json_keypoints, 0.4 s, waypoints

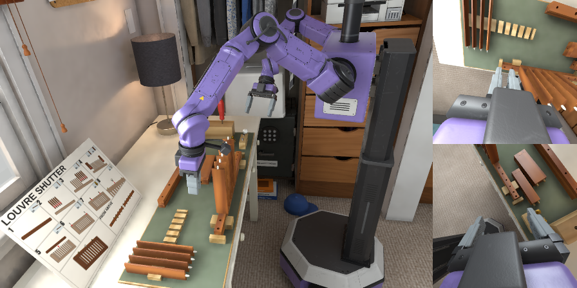R 371 78 201, 7 64 -77, 99 -12 -1, 94. L 381 643 217, 8 1 -100, 22 -97 1, 15. Base. Camera 5 1208 746, 40 -77 -50, -91 -41 -9
{"right": {"points": [362.3, 1.8, 293.4, 314.4, 85.0, 201.6, 427.6, 71.3, 201.0]}, "left": {"points": [370.8, 641.8, 336.4, 384.6, 625.5, 217.0, 376.7, 660.1, 216.6]}, "base": [0.0, 0.0, 0.000]}

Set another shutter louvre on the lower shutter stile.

{"right": {"points": [362.4, 2.1, 293.5, 314.5, 85.2, 201.6, 427.6, 71.5, 200.9]}, "left": {"points": [323.5, 689.3, 238.4, 383.3, 684.5, 133.0, 375.2, 719.1, 132.9]}, "base": [0.0, 0.0, 0.001]}
